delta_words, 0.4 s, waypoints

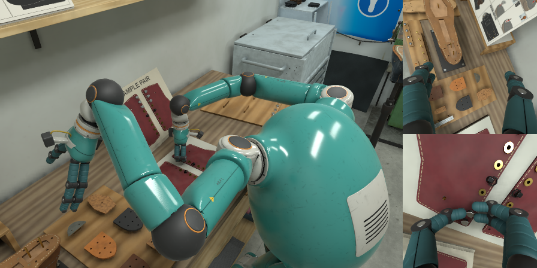R -74 762 905, 0 100 0, -9 0 -100, 10, tips 0 -15 129, 12 11 129, -12 14 131. L -319 482 489, -54 82 -18, -55 -19 81, 126, tips 0 75 145, 12 -74 147, -12 -74 147. Base. Camera 1611, 0 58 81, 100 0 0

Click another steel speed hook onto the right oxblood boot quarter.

R right 0 open 8t500496500i500505501m500504500 L tipaway 0 B500500500
